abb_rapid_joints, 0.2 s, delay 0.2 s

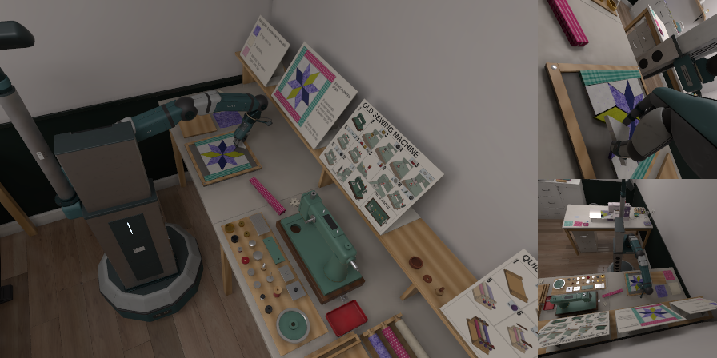R joints 83 71 37 106 155, 129 -576 67, 26 4 -97, -45 89 -9, 19, tips 15 22 124, 15 68 126, 7 44 68. Torso joints 558. Base. Camera -1062 -158 1247, 59 -30 -75, -38 -92 7
MoveAbsJ [83.2,70.9,37.2,106.5,154.6], vmax, fine, tool0;
g_MoveTo 18.9;
Set_thumb [15.3,21.8,124.4];
Set_index [15.4,67.9,125.8];
Set_middle [6.7,43.5,68.3];
Set_torso [557.7];
Set_base [0.0,0.0,0.0];

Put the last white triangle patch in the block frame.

MoveAbsJ [83.1,71.4,39.4,103.8,154.7], vmax, fine, tool0;
g_MoveTo 4.0;
Set_thumb [15.5,28.0,123.6];
Set_index [16.0,61.9,124.7];
Set_middle [6.7,43.5,68.7];
Set_base [0.1,0.0,0.0];
